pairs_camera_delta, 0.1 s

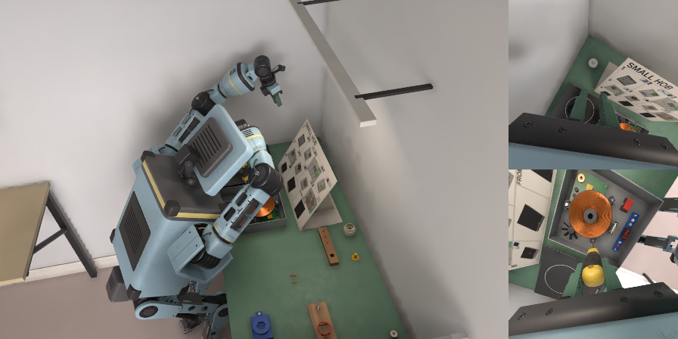R -46 -9 1825, 9 72 69, -69 55 -48, 31. L 106 -305 1920, 34 60 73, 44 58 -68, 22. Base. Camera 1454, -8 -72 -68

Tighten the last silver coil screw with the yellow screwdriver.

R: position x=+0 y=+2 z=+1 rotation rx=-0.5 ry=+0.2 rz=+0.7 grip=-9 | L: position x=+0 y=+0 z=+0 | base forward=+0 left=+0 turn_left=+0.0
